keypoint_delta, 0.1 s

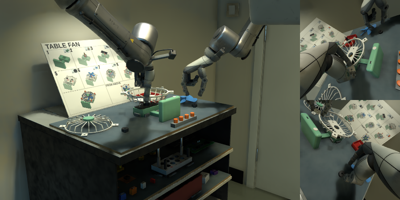R 164 279 1194, 0 100 0, -95 0 31, 18, tips 15 26 134, 17 75 136, 7 47 80, -11 44 71. L -16 252 1035, -3 100 8, 6 8 -100, 8, tips 16 -33 134, 18 -65 136, 7 -48 67, -11 -47 60. Camera 346, 0 25 97, 100 2 0

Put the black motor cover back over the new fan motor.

R500500500504500499496500502t500500500i499499500m500500500r500500500 L503504499498499507498500492t502480494i502521491m500500500r500500500
